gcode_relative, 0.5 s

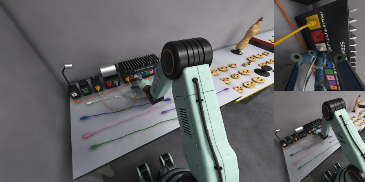R 615 -47 48, 97 5 -24, 20 -71 67, 0, tips 0 -10 148, 3 0 143, -8 4 148. Base. Camera 51 181 593, 62 -24 -74, -37 -93 0

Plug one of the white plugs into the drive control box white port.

G91 G1 X3.9 Y-1.8 Z1.1
M100 (thumb) 0.0 -1.8 -0.8
M100 (index) -7.4 -0.8 -2.2
M100 (middle) 2.1 12.0 -0.7
